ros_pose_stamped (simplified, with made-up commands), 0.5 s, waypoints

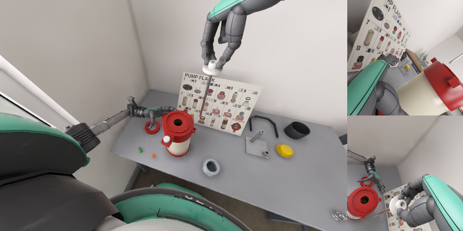R 392 24 1206, -1 2 -100, 65 76 1, 14, tips 15 30 124, 25 60 126, 6 58 125, -11 43 56, -22 41 51. L 418 191 855, -56 -83 1, -83 56 -1, 96, tips 15 36 106, 21 -130 107, 4 -130 108, -13 -130 105, -30 -123 85. Base. Head 19 48. Camera 105 25 1344, 58 22 -79, 32 -95 -2
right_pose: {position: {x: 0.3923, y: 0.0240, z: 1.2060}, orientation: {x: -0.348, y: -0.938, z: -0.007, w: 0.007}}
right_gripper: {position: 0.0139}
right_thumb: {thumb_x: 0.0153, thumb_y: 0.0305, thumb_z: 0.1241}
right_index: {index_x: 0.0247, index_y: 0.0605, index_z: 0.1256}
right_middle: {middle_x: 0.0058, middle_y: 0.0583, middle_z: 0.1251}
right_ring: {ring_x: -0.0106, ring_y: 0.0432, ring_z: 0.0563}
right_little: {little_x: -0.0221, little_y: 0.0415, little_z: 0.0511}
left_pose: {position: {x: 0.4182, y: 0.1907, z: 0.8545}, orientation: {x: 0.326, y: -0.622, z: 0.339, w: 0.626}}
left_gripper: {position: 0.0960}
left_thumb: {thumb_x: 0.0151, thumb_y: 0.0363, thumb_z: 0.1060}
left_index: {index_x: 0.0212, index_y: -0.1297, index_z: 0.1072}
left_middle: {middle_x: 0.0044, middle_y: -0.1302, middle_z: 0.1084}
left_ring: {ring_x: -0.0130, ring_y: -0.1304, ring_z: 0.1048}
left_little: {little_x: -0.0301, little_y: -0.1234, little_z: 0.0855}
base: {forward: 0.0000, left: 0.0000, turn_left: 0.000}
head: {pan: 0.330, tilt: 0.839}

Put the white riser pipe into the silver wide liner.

right_pose: {position: {x: 0.3595, y: 0.1016, z: 1.1964}, orientation: {x: -0.365, y: -0.931, z: -0.008, w: 0.007}}
right_gripper: {position: 0.0001}
right_thumb: {thumb_x: 0.0180, thumb_y: 0.0517, thumb_z: 0.1165}
right_index: {index_x: 0.0214, index_y: 0.0474, index_z: 0.1215}
right_middle: {middle_x: 0.0055, middle_y: 0.0493, middle_z: 0.1211}
right_ring: {ring_x: -0.0108, ring_y: 0.0435, ring_z: 0.0560}
right_little: {little_x: -0.0216, little_y: 0.0415, little_z: 0.0516}
left_pose: {position: {x: 0.4184, y: 0.1910, z: 0.8548}, orientation: {x: 0.326, y: -0.622, z: 0.339, w: 0.626}}
left_thumb: {thumb_x: 0.0153, thumb_y: 0.0364, thumb_z: 0.1059}
left_index: {index_x: 0.0212, index_y: -0.1299, index_z: 0.1071}
left_middle: {middle_x: 0.0044, middle_y: -0.1302, middle_z: 0.1083}
left_ring: {ring_x: -0.0129, ring_y: -0.1302, ring_z: 0.1052}
left_little: {little_x: -0.0305, little_y: -0.1252, little_z: 0.0829}
base: {forward: 0.0002, left: 0.0000, turn_left: 0.000}
